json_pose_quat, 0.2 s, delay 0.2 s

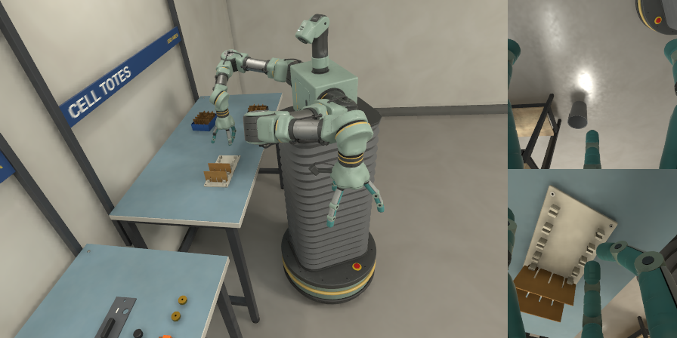R 421 -228 109, 0 -1 -100, -89 46 -1, 60, tips 0 -87 145, 12 7 146, -12 7 146. L 195 577 302, 0 0 -100, 0 -100 0, 142, tips 0 82 147, 71 -41 147, -71 -41 147. Base. Camera 515 1156 934, -11 -80 -59, -96 24 -14
{"right": {"position": [0.421, -0.228, 0.109], "rotation": [0.003, 0.521, -0.854, 0.005], "gripper": 0.060, "thumb": [0.000, -0.087, 0.145], "index": [0.012, 0.007, 0.146], "middle": [-0.012, 0.007, 0.146]}, "left": {"position": [0.195, 0.577, 0.302], "rotation": [0.001, -1.000, 0.000, 0.001], "gripper": 0.142, "thumb": [0.000, 0.082, 0.147], "index": [0.071, -0.041, 0.147], "middle": [-0.071, -0.041, 0.147]}, "base": [0.000, 0.000, 0.000]}

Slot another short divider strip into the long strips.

{"right": {"position": [0.479, -0.135, 0.105], "rotation": [0.002, 0.523, -0.852, 0.001], "gripper": 0.061, "index": [0.011, 0.007, 0.146]}}
